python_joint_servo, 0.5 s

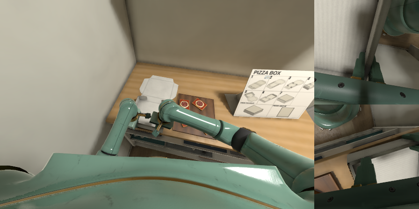R joints 36 17 -71 105 72 -103 -62, 319 15 944, 4 24 -97, 19 95 24, 0. L joints 3 -1 -16 104 47 -131 -38, 341 146 897, 2 -1 -100, -98 21 -2, 9. Torso joints 487. Base. Camera 95 4 1512, 55 3 -83, 5 -100 0
right.servo_j([0.635, 0.294, -1.234, 1.830, 1.258, -1.801, -1.089])
right.gripper.move(0.000)
left.servo_j([0.048, -0.017, -0.285, 1.819, 0.828, -2.293, -0.659])
left.gripper.move(0.009)
torso.move(0.487)
base.move(0.000, 0.000, 0.000)

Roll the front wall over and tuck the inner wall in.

right.servo_j([0.637, 0.294, -1.237, 1.832, 1.256, -1.804, -1.083])
left.servo_j([0.048, -0.017, -0.285, 1.821, 0.829, -2.295, -0.657])
left.gripper.move(0.007)
